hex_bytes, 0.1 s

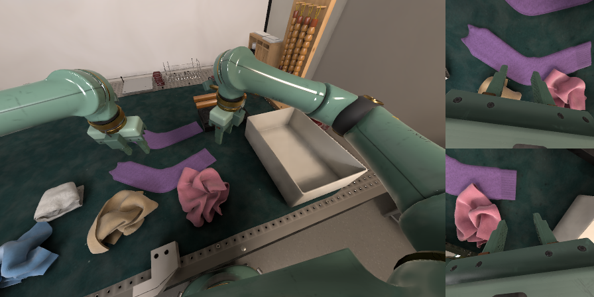R 3 340 347, -11 99 8, 54 0 84, 49. L -262 352 292, 0 99 15, 99 -1 10, 44. Base. Camera 1291, 0 76 65, 100 0 0

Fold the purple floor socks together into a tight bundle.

84D7C88677EB83386A9857F576484B7FA8338479A6800800800
